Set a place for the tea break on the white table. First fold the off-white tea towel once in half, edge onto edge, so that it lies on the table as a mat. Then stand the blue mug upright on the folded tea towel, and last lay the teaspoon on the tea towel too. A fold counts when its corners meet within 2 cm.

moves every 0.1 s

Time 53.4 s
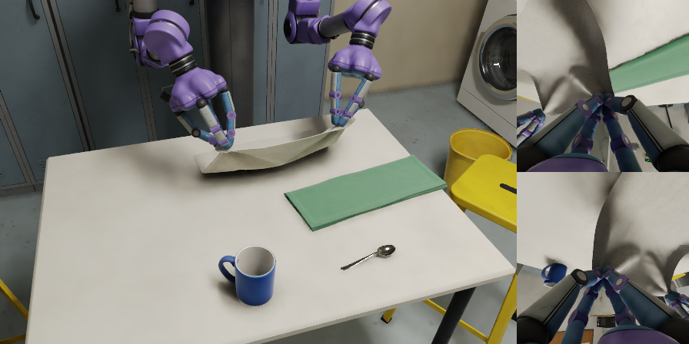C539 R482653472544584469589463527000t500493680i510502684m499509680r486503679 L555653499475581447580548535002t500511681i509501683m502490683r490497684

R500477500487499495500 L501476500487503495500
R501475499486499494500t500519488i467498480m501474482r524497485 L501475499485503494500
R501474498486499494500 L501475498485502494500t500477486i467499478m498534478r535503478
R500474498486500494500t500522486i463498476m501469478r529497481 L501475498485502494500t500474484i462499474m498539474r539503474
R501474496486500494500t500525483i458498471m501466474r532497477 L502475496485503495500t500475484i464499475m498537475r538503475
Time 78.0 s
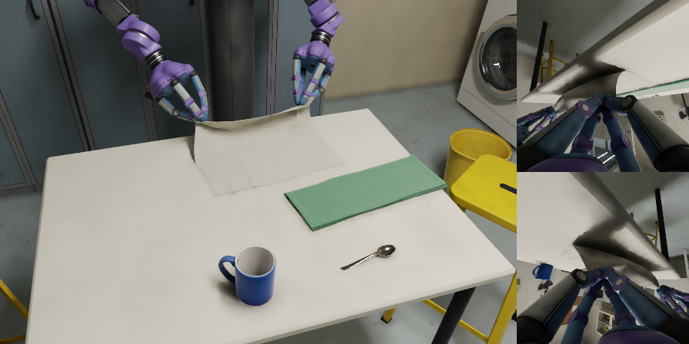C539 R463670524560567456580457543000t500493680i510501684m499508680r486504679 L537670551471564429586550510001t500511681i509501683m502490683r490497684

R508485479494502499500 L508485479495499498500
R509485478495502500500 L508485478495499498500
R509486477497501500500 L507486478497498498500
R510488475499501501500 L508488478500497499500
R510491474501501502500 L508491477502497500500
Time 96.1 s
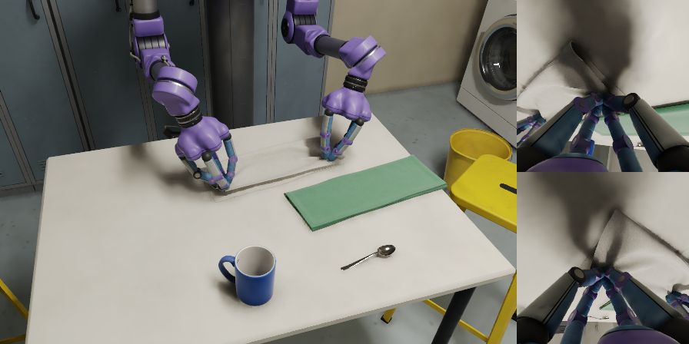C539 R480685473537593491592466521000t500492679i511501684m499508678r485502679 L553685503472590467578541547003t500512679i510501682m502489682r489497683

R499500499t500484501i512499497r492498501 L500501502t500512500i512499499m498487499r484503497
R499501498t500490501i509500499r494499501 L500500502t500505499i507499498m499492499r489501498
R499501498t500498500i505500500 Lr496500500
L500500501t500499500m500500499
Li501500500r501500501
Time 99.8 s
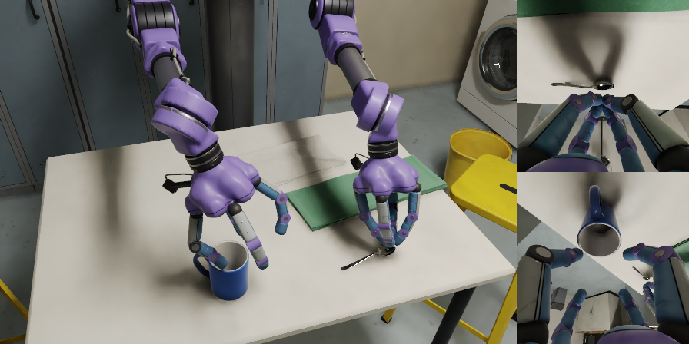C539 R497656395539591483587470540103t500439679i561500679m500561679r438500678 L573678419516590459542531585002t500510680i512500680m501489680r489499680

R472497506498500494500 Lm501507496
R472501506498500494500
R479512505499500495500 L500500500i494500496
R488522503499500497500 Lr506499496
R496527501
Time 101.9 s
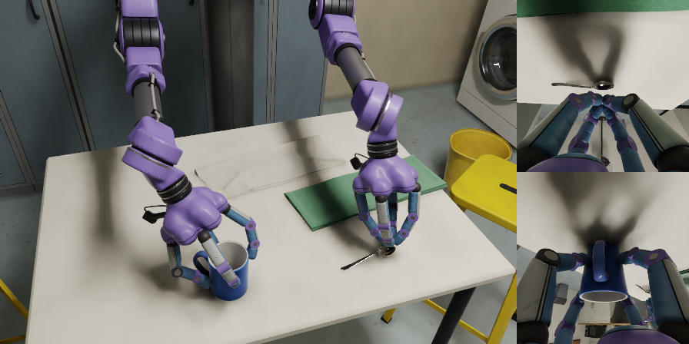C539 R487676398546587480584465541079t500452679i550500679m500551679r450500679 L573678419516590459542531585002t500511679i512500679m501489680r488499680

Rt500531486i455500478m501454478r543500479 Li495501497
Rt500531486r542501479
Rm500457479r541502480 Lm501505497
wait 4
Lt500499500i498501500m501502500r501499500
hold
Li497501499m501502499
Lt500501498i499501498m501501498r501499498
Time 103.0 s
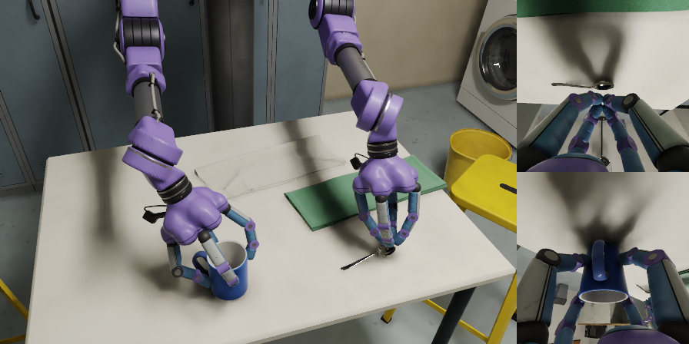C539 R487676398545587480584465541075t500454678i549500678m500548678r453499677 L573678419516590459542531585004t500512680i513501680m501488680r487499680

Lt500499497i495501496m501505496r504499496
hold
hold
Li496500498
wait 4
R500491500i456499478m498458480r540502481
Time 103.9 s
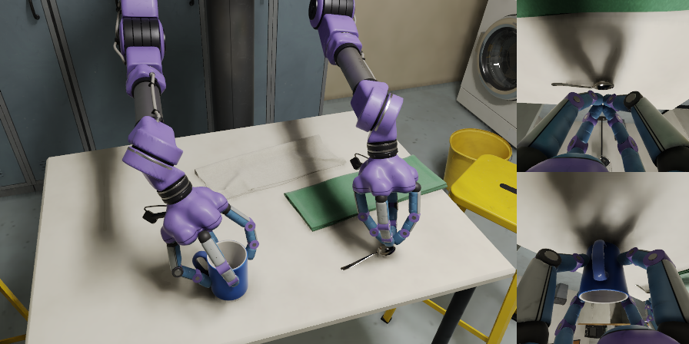C539 R487676398545587480584465541075t500454678i549500678m500548678r453499677 L573678419516590459542531585004t500512678i512501679m502489679r488499678

R500482501
R501475505
R501475510
R502480512
R501486512
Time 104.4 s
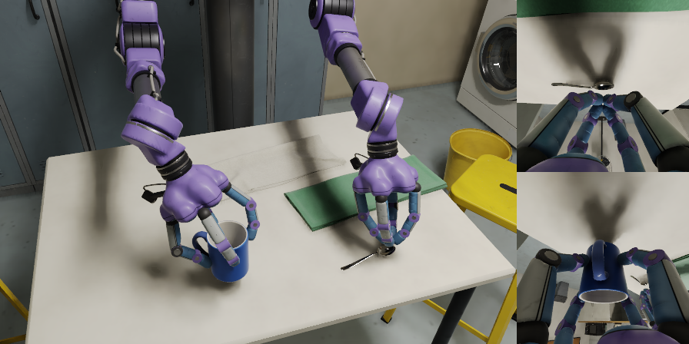C539 R487665402545587479585465541075t500454678i549500679m500548678r453499677 L573678419516590459542531585004t500512678i512501679m502489679r488499678

R501493508
hold
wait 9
Lr504499499
hold
hold
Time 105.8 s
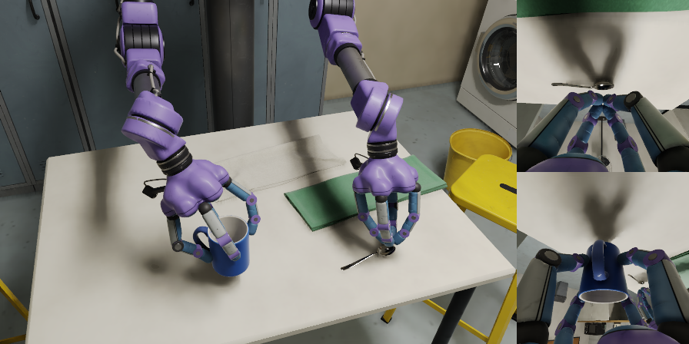C539 R487664403546587480584465541075t500454678i549500679m500548678r453499677 L573678419516590459542531585004t500512678i512501679m502489679r489499679

hold
Ri456499477r540503481 Lm500504498
hold
hold
hold
hold
hold
hold
hold
hold
hold
hold
hold
hold
hold
Rm497458480
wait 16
Rt501530486i455499477m497458481r540504481
hold
hold
hold
R501499513500497500500
R503499528500494500500
R504500543500492500500
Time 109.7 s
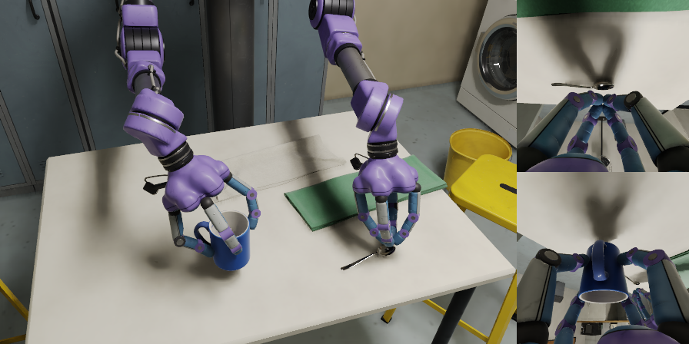C539 R488664407546587481583465543075t500454678i549500678m500549678r453500677 L573678419516590459542531585004t500512678i512501679m502489679r489499679

R505500550500491500500
R506501554501490499500
R506500555501489499500
R506500555501489500500
R506500556501488500500
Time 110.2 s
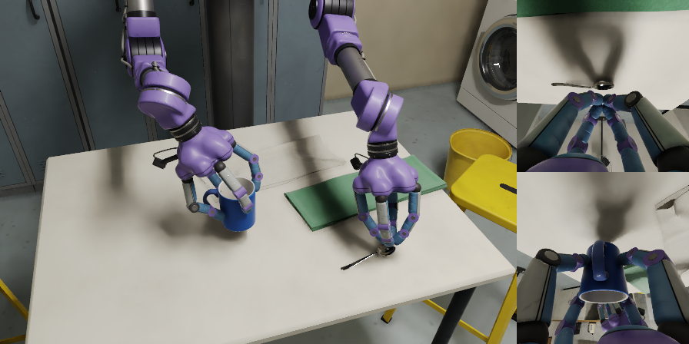C539 R491665436549587489574466558075t500454678i549500678m500549678r453500677 L573678419516590459542531585004t500512678i512501679m502489679r489499679

R506501555502488500500
R506501555502489499500
R506500555501489499500
R506500556501489500500
R507500555501489500500
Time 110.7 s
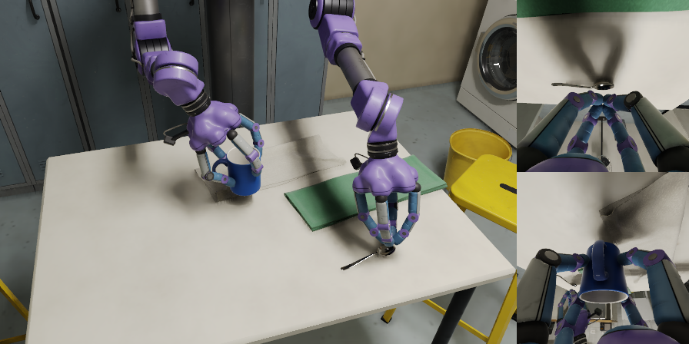C539 R494665465550587498562466571075t500454678i549500678m500549678r453500677 L573678419516590459542531585004t500512678i512501679m502489679r489499679

R507501554502489500500
R506504549502490500500
R505508541501491500500
R503516526501494500500
R501522512
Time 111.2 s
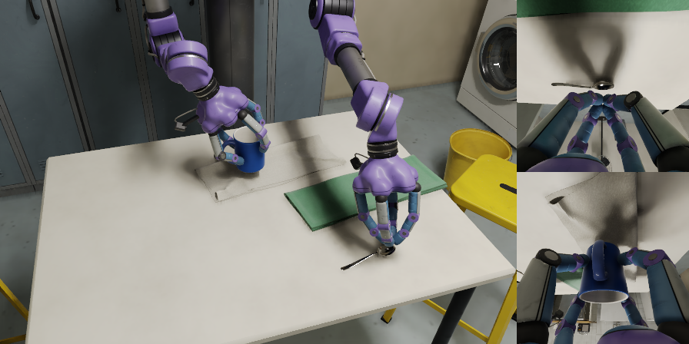C539 R497669488549587506551466579075t500454678i549500678m500549678r453500677 L573678419516590459542531585004t500512678i512501679m502489679r489499679

R500522504
R500516501
hold
R500502500
hold
hold
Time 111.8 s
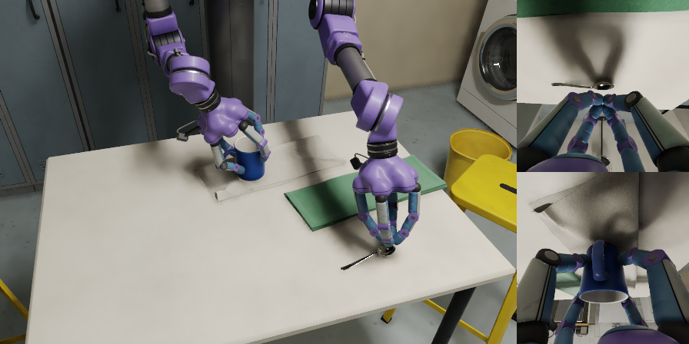C539 R497676489549587507550465579075t500454678i549500678m500549678r453500677 L573678419516590459542531585004t500512678i512501679m502489679r489499679

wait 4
R500500500t501517494i473499490m497475492r523503492
Rt500502500i497500500m500497500r503500500
Rt500498500i502500500m500502500r498500500
Rt500496500i504500500m500503500r497500500
Rt500490500i508500500m500508500r492500500
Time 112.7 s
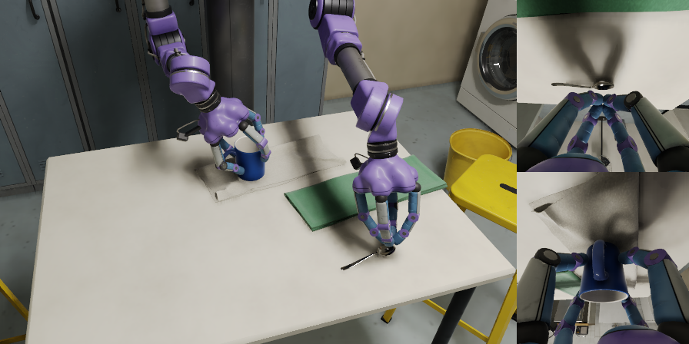C539 R497676489549587507550465579080t500452679i551500679m500551679r450499678 L573678419516590459542531585004t500512678i512501679m502489679r489499679

Rt500485500i513500500m500513500r486501500
Rt500490500i509500500m500509500r489500500
Rr494500500
hold
Rr500500501
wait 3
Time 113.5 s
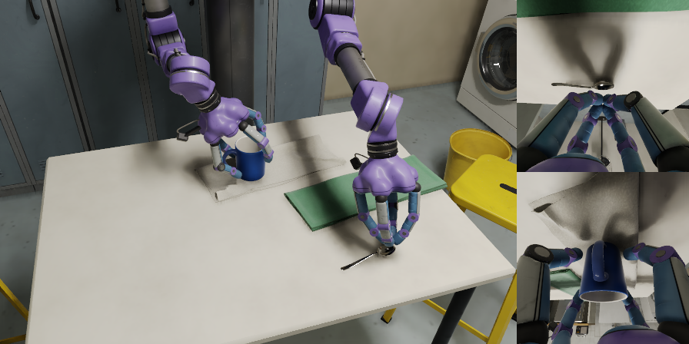C539 R497676489549587507550465579104t500438678i562500679m500562679r438500679 L573678419516590459542531585004t500512678i512501679m502489679r489499679

hold
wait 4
R500494500
R500482500
R499471499
R497465498
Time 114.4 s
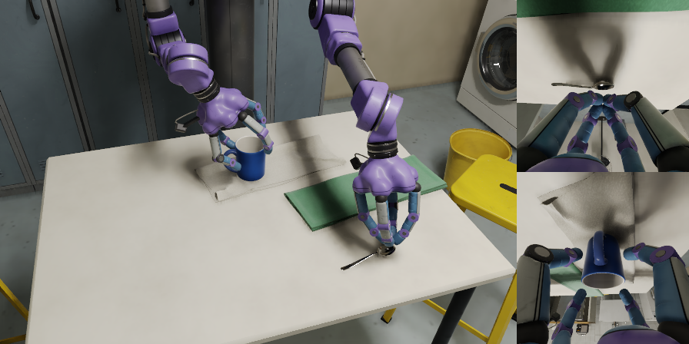C539 R497667489549587507550465579104t500438678i562500679m500562679r438500679 L573678419516590459542531585004t500512678i512501679m502489679r489499679

R490463496
R479464491
R468470486
R462480482501499499500
R459487480 Li496501498
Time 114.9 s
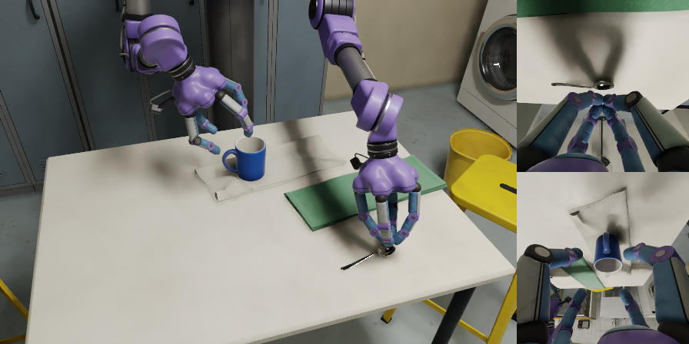C539 R482653483549587507550465579104t500438678i562500679m500562679r438500679 L573678419516590459542531585004t500512678i512501679m502489679r489499679

R456491479
R456492478
R455492478500500500500
R455492477
R454492477
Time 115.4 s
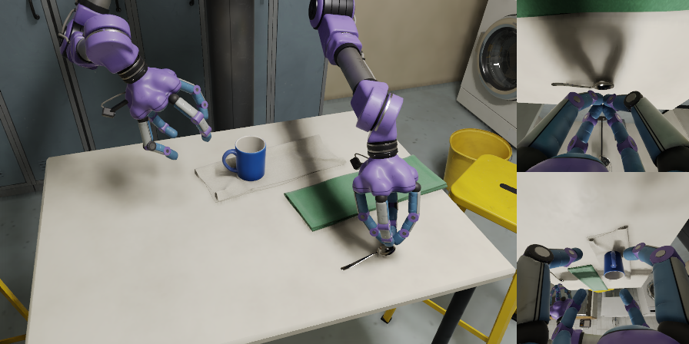C539 R461649473549587508550465579104t500438678i562500679m500562679r438500679 L573678419516590459542531585004t500512678i512502679m502489679r489499679

R455492478
R462493482
R472495486
R485498492
hold
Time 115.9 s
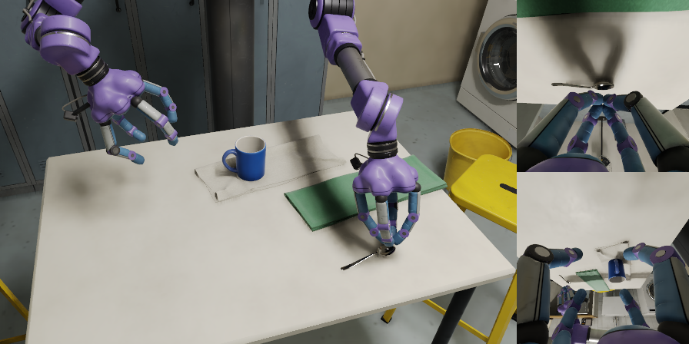C539 R444645465550587508550464579104t500438678i562500679m500562679r438500679 L573678419516590459542531585004t500512678i512502679m502489679r489499679

hold
R500500500
hold
hold
hold
hold
hold
hold
Li497500498
hold
hold
Li496500498
hold
hold
hold
hold
hold
hold
hold
hold
hold
hold
hold
hold
hold
hold
Lr504498498
hold
hold
hold
hold
hold
hold
hold
hold
hold
hold
hold
hold
Li495499498
hold
hold
Lr503499498
hold
hold
hold
hold
Lm500504498
Li496500498
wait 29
Lr504499498
hold
hold
hold
hold
L500507500
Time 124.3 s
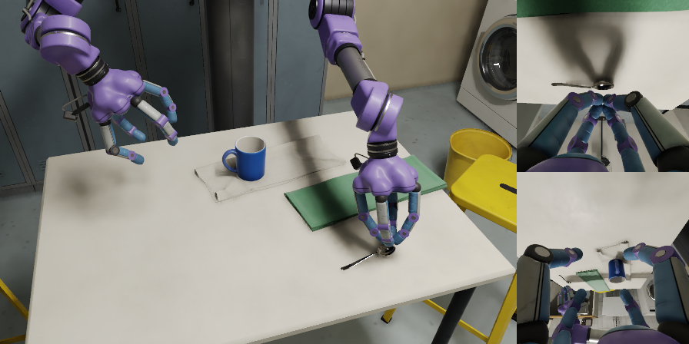C539 R444645465549587507550465579104t500438678i562500679m500562679r438500679 L573678419516590459542531585004t500512678i512501679m502489679r489499679

L501514500
L501517500
L501514500
L500512500
L501509501
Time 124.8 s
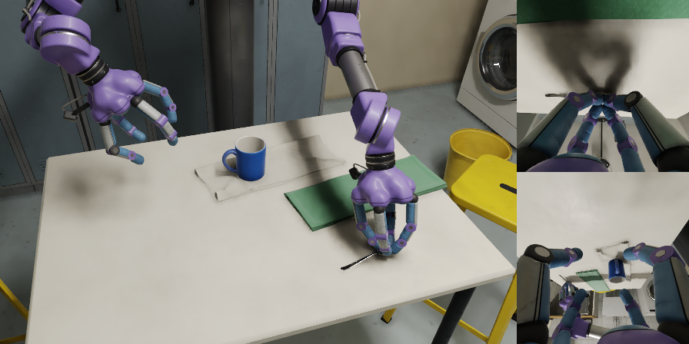C539 R444645465549587507550465579104t500438678i562500679m500562679r438500679 L573686419516590459542531585004t500512678i512501679m502489679r489499679

L504504508
L509503517
L513503523t500488493i481500488m500519487r519499488
L516502527t500477485i466500475m500534474r534500475
L518502530t500471480i459499466m499542465r541500466
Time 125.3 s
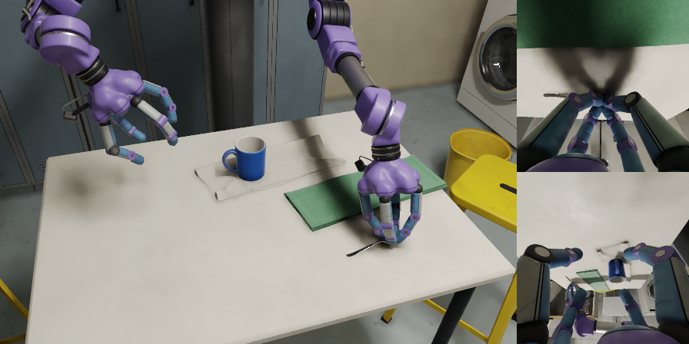C539 R444645465550587507550465579104t500438678i562500679m500562679r438500679 L579686429516590459542531585000t500509676i510501677m502490678r491498677

L520502531
L521502529
L523502527i460500467
L525501524t500474481r539502467
L527501522m498542465
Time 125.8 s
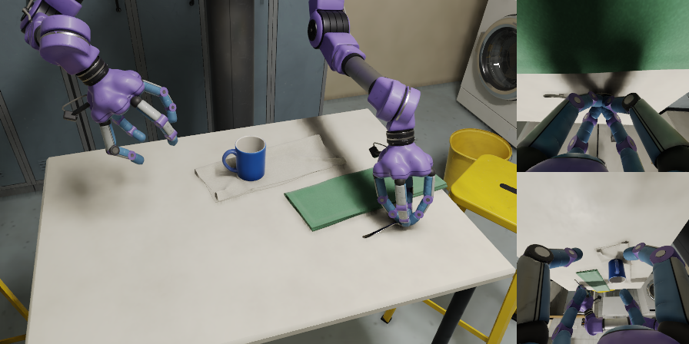C539 R444645465550587507550465579104t500438678i562500679m500562679r438500679 L591686443516590459542531585000t500508676i510500677m502489678r492498677

L529501520t500473481i459500467m498543465r540502467
L531501518
L529501516
L525501514r540502466
L518496510
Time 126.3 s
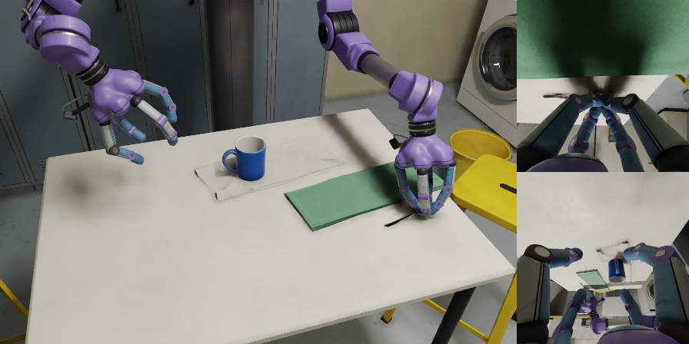C539 R444645465549587507550465579104t500438678i562500679m500562679r438500679 L605686451516590459542531585000t500508677i510500678m502490679r492498678

L509485505
L501479500501496501500i459500466m498543464
L496482498503490504500
L494488496504486506500
L494493496504484506500
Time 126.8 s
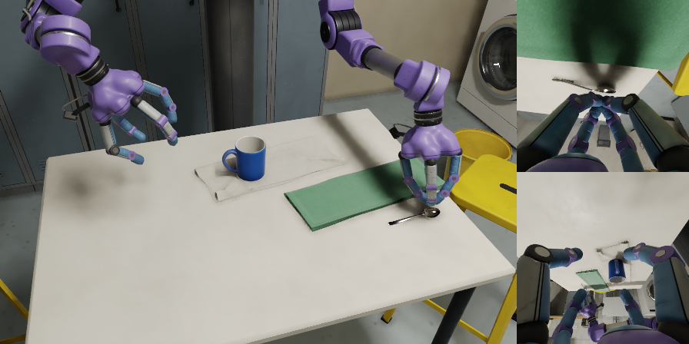C539 R444645465549587507550465579104t500438678i562500679m500562679r438500679 L605678451516592465527530592000t500508677i510500678m502490679r492498678

L494495496504484506500
L494497497504484506500
L495496496504484506500t500477484i465499473m498536472r534502473
L494497497505483506500t500483489i473499481m497528480r526503481
L494496497505483506500t500489493i481498488m497520487r518503488
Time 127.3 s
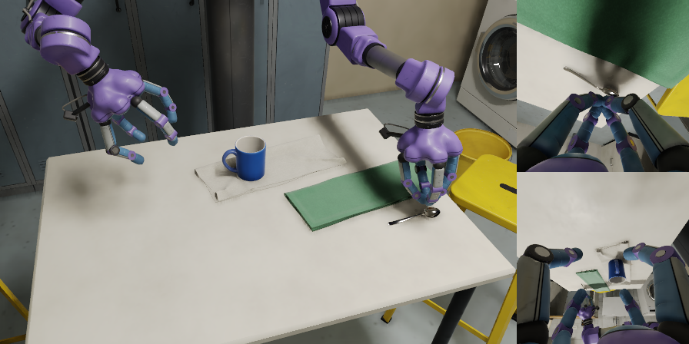C539 R444645465549587507550465579104t500438678i562500679m500562679r438500679 L602677450515596476499525597000t500509677i510500678m502490679r491498678

L494497497504484506500t500495496i490498494m496511493r509503494
L495496496504484507500t500500499i498498498m496504497r502504498
L495497496504484507500i498497498m496504497
L495496496504484506500
L494497497505484506500
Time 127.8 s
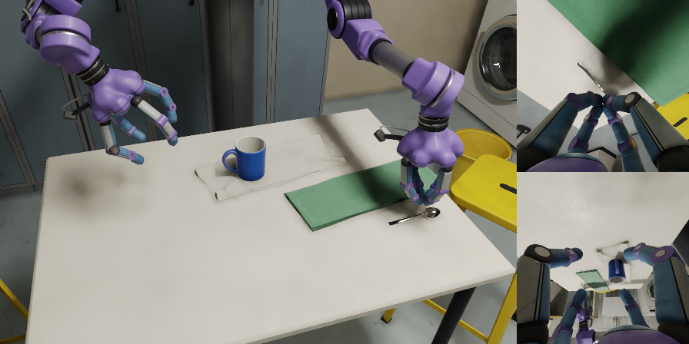C539 R444645465549587507550465579104t500438678i562500679m500562679r438500679 L599675448509599488465515592003t500512678i512499679m499489679r488500679

L495496497504484506500
L496497497504486506500
L497498499503490504500
L498499499501495502500m499504497r504503497
L499500500
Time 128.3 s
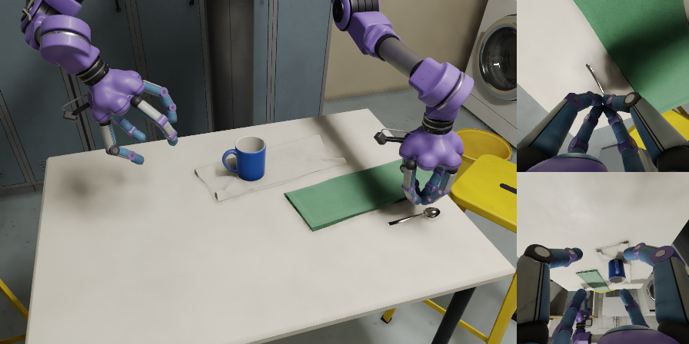C539 R444645465549587507550465579104t500438678i562500679m500562679r438500679 L596674448504600494447507585003t500512678i512499679m499489678r488500678

Lm499504498
Lt500498499
hold
hold
Lr504502498
Li496498498
hold
hold
hold
hold
hold
Lr504502498
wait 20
Lt500499499
hold
hold
hold
hold
hold
hold
hold
hold
hold
hold
hold
hold
hold
hold
hold
Lt500498499
L500501500500498500500m499503498r503501498
L499503500500493501500t500505500i504498500m499496500r496501500
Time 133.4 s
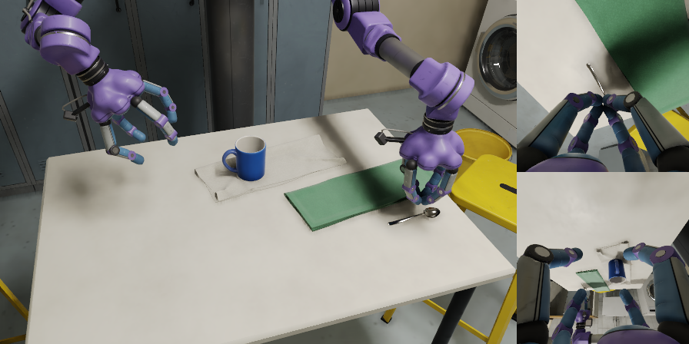C539 R444645465549587507550465579104t500438678i562500679m500562679r438500679 L597675447504600494446507584004t500512678i512499678m499488679r488501678

L498505499500488501500t500514501i514498501m499485501r485501501
L498507499500485501500t500518500i519498501m500481500r481501500
L498507499500484501500i515500501
L498507499500485502500t500506500i508501500r492500500
L498507499500485502500m501497500
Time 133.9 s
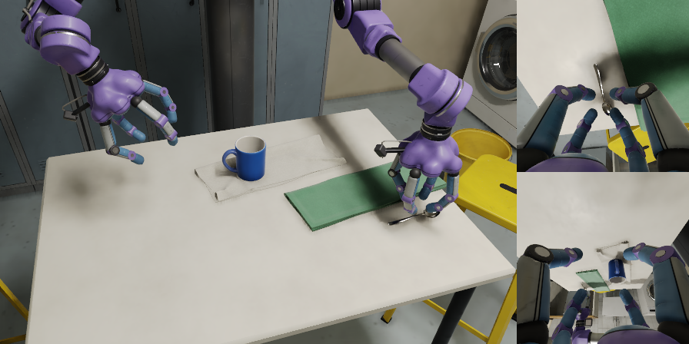C539 R444645465549587507550465579104t500438678i562500679m500562679r438500679 L595678447502600495425505566041t500531678i530498679m499470678r469502678

L498507499500484501500i500501500r500499501
L498506499499485501500t500499500i500501500m501501500
L498506499499486501500r501499500
L499505500500489501500t500499500
L499502499500494501500i499501500
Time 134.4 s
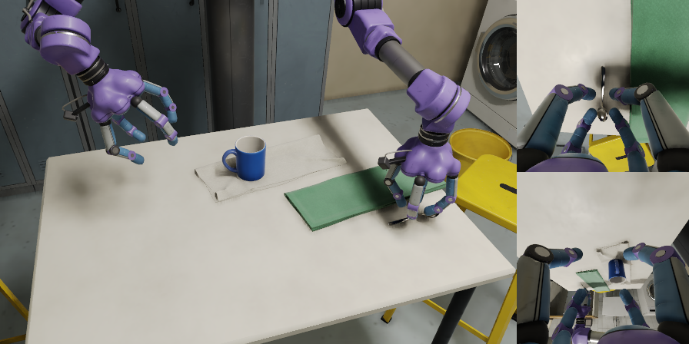C539 R444645465549587507550465579104t500438678i562500679m500562679r438500679 L595681447502600495411504546040t500530678i530499679m500470678r470501679

hold
Lt500499500i499501500m500501500r501499500
hold
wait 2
L500509501
L500517501500501500500
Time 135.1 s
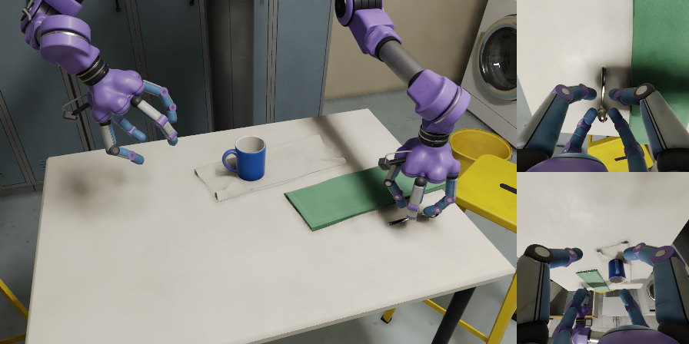C539 R444645465549587507550465579104t500438678i562500679m500562679r438500679 L594682446501600495411503546038t500529678i529500679m500471678r471500679

L500518501
L500512499
L500506500
hold
L500501500
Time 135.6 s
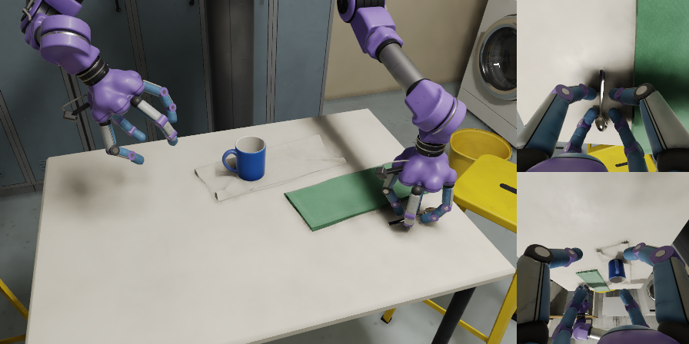C539 R444645465549587507550465579104t500438678i562500679m500562679r438500679 L594688447501600495411503546038t500528678i529500679m500471678r471500679

hold
hold
Lt500496500i495500500m500504500r504500500
hold
Lt500496500i495500500r504500500
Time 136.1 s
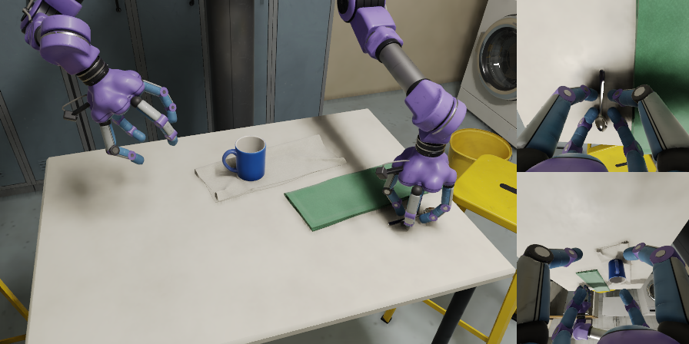C539 R444645465549587507550465579104t500438678i562500679m500562679r438500679 L594688447501600495411503546031t500525678i525500679m500474678r474500679

Lt500496500i495500499m500504500r504500500
Lt500496501i495500500m500504501r504500501
Lt500496500i495500500m500504500r504500500
Lt500496500i495500500m500505500r505500500
Lt500495500i495500500m500506500r505500500
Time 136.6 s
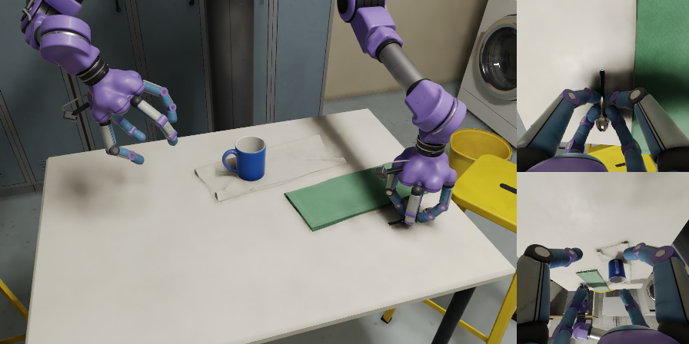C539 R444645465549587507550465579104t500438678i562500679m500562679r438500679 L594688447501600495411503546019t500519679i518500679m500480679r480500679

Lt500496500i495500500r505500500
Lt500496500i495500500m500506500r505500500
Lt500495500i494500500m500506500r505500500
Lt500499500i498500499m500502499r501500500
Lt500497498i494501496m500506496r505500497
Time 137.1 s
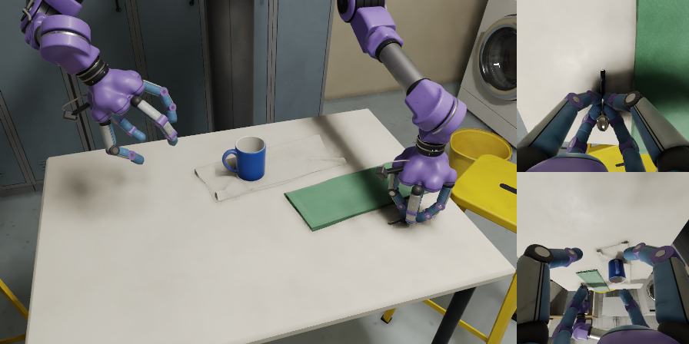C539 R444645465549587507550465579104t500438678i562500679m500562679r438500679 L594687447501600495411503546011t500515679i515499680m500484680r484500680

Lt500495496i490501493m499510493r509500494
Li491501495m499509495
Li493501496m499507496r507498496
hold
Li494502497
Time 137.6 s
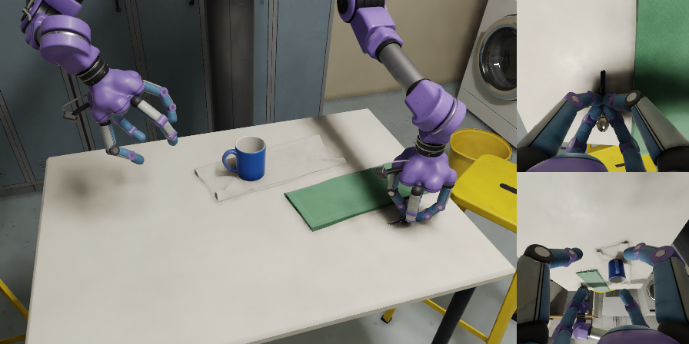C539 R444645465549587507550465579104t500438678i562500679m500562679r438500679 L594688447501600495411503546008t500513678i512499678m501486678r487501677

Lm498507497
hold
L500498500
L500494500
L500492500t500498499i496502498m498505497r504497498
L500492500t500498499i495500497m500505497r504500498
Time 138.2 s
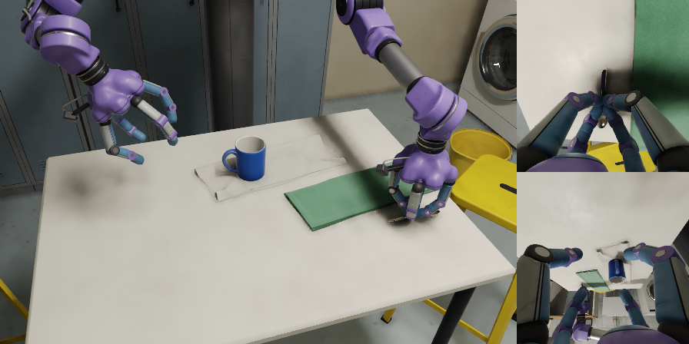C539 R444645465549587507550465579104t500438678i562500679m500562679r438500679 L594685447501600495411503546004t500512677i511500677m499489677r488500677

L500489499t500497499i494500497m501505497r505500498
L500486499t500499502i498500502m501501502r501500502
L500484500t500498502
L500485501t500497501i497499501m501503501r503500501
L500491500t500494499i494500499m501506499r506500499
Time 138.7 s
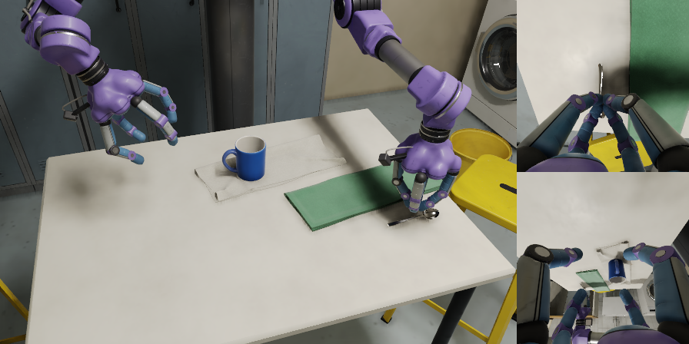C539 R444645465549587507550465579104t500438678i562500679m500562679r438500679 L594678447501600495411504546005t500512680i511500680m500488680r487500680

Lt500494499m500507499r507500499
Lt500495497i493500496m500507496r506500497
L500499500t500491495i487500493m500512493r511500494
Lt500489494i485500492m500514492r514500492
L500500500r513500493
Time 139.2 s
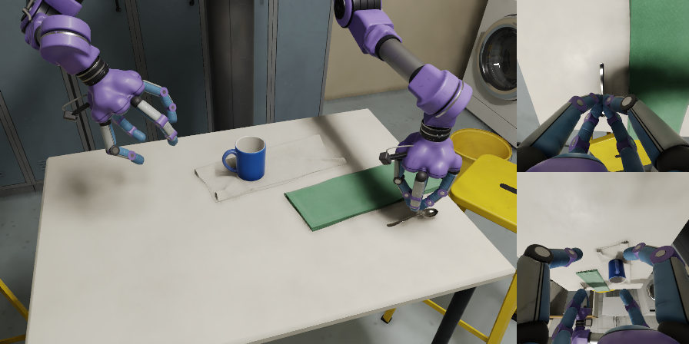C539 R444645465549587507550465579104t500438678i562500679m500562679r438500679 L594678447501600495411503546002t500510680i510499681m500489680r489500680

L500500500t500493497i491500496m500509496r508500496
hold
Lt500494496i491500495
Lt500494496i495500497m500509495r505500497
Lt500503500i503500501m500500499r496500501
Lt500527508i542499509m499479506r459500509
Lt500567508i597499501m499436508r407499503
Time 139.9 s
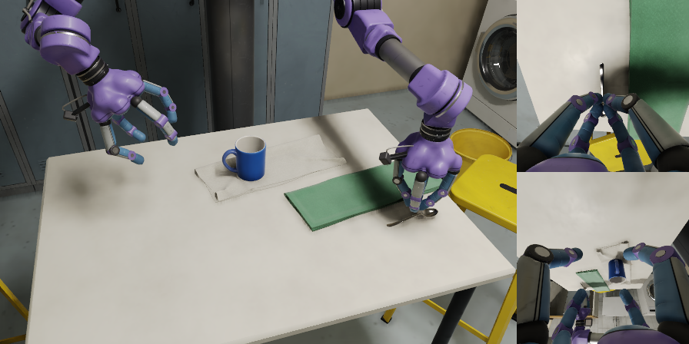C539 R444645465549587507550465579104t500438678i562500679m500562679r438500679 L594678447501600495411503546012t500517682i519499684m499485682r480500683

Lt500587499i623500478m500409499r383500483
Li596501468m500427494r410500473
Lt500534491r451500474
Lt500514495m501481493r481500487
Lt500508497i507500494r490500492
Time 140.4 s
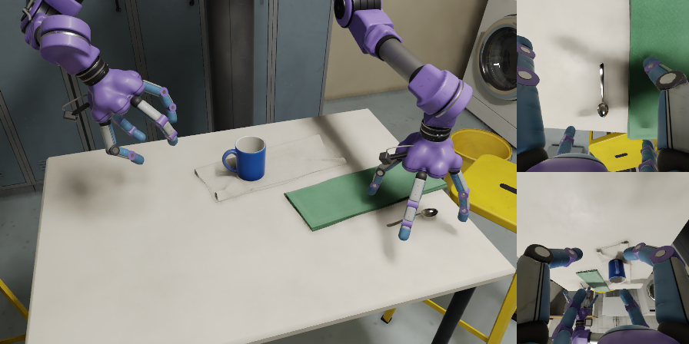C539 R444645465549587507550465579104t500438678i562500679m500562679r438500679 L594678447501600495411503546187t500604681i641500662m499397682r363500665

Lr493500494
Lt500499499m500501499
L500500500500501500500t500485500m500511500
L500501500500503500500t500487500m500512500
L500501500500504500500t500489500m500511500
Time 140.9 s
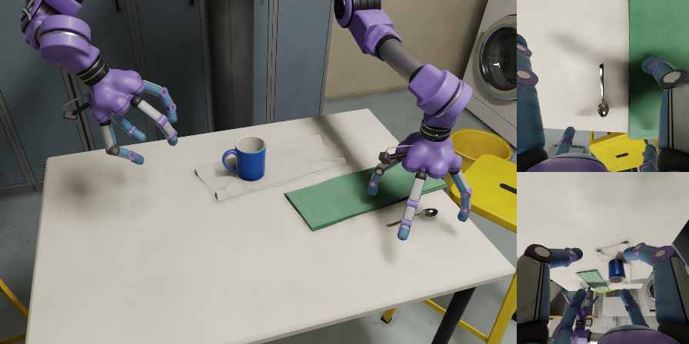C539 R444645465549587507550465579104t500438678i562500679m500562679r438500679 L594678447501600495412503547183t500601679i646500658m500398679r355500659

L500501500500504500500t500495500m500511500
L500501500500504499500t500496500m500511500
L500501500500504499500t500495500m500511500
L500501500500504500500t500494500m500511500
L500501500500504500500t500492500m500511500
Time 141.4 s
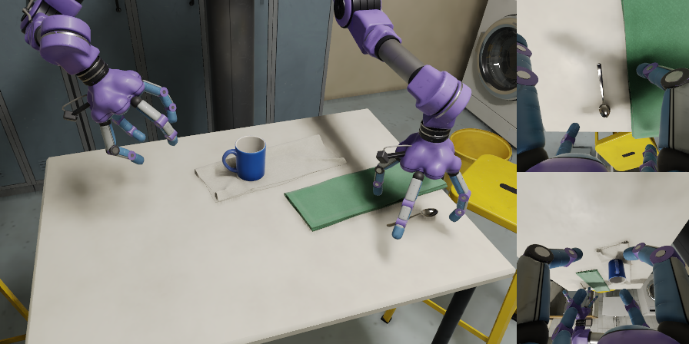C539 R444645465549587507550465579104t500438678i562500679m500562679r438500679 L594678447501600495416504554154t500590679i646500658m500416679r355500659

L500501500500504500500t500492500m500511500
L500501500500504500500t500492500m500511500
L500501500500504500500t500492500m500512500
L500501500500504499500t500492500m500512500
L500501500500504499500t500492500m500512500
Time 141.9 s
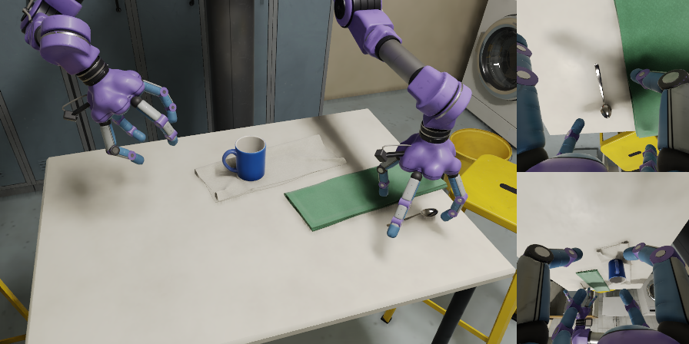C539 R444645465549587507550465579104t500438678i562500679m500562679r438500679 L595679447502600495421504561124t500577679i646500658m500433679r355500659

L500501500500504500500t500492500m500512500
L500501500500505500500t500489500m500512500
L500501500500505500500t500489500m500513500
L500501500500504500500t500488499m500513496
L500501500500504500500t500488499m500513491
